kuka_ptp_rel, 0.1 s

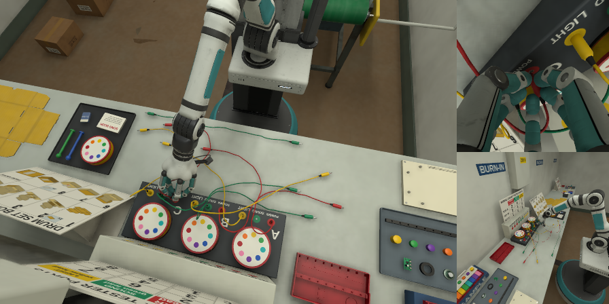R joints 13 20 109 -3 12 2, 687 -137 71, 61 -17 -77, 76 -16 63, 18, tips 0 -16 147, 15 -5 146, 10 14 147, -10 14 147, -15 -5 146. Torso joints 496. Base. Camera 808 116 819, -37 -15 -92, -24 97 -6

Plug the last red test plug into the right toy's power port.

PTP_REL {A1 -0.03, A2 -0.27, A3 -0.14, A4 0.01, A5 0.41, A6 0.01}
GRIP(2.3)
